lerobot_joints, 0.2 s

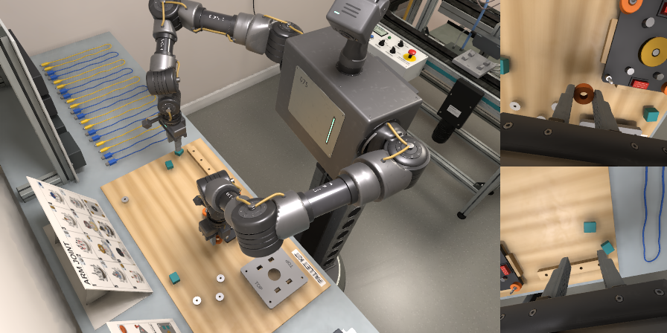R joints 96 51 -123 119 -63 -10 -34, 420 -353 157, 0 0 -100, 14 -99 0, 42. L joints 86 0 -119 96 -62 -7 101, 438 32 99, 1 0 -100, -100 -9 -1, 29. Torso joints 904. Base. Camera 715 572 1250, -35 -51 -79, -87 49 7
{"right_j1.pos": 96.2, "right_j2.pos": 51.0, "right_j3.pos": -123.0, "right_j4.pos": 118.6, "right_j5.pos": -63.2, "right_j6.pos": -9.9, "right_j7.pos": -33.8, "right_grip.pos": 38, "left_j1.pos": 86.1, "left_j2.pos": 0.2, "left_j3.pos": -119.1, "left_j4.pos": 96.1, "left_j5.pos": -61.6, "left_j6.pos": -7.1, "left_j7.pos": 100.6, "left_grip.pos": 26, "t1.pos": 904.0, "forward.pos": 0.0, "left.pos": 0.0, "turn_left.pos": 0.0}

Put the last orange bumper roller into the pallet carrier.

{"right_j1.pos": 96.1, "right_j2.pos": 50.9, "right_j3.pos": -123.0, "right_j4.pos": 118.5, "right_j5.pos": -63.1, "right_j6.pos": -10.0, "right_j7.pos": -33.8, "right_grip.pos": 38, "left_j1.pos": 84.6, "left_j2.pos": -2.6, "left_j3.pos": -119.9, "left_j4.pos": 99.8, "left_j5.pos": -61.3, "left_j6.pos": -10.3, "left_j7.pos": 104.1, "left_grip.pos": 0, "t1.pos": 904.8, "forward.pos": 0.0, "left.pos": 0.0, "turn_left.pos": 0.0}
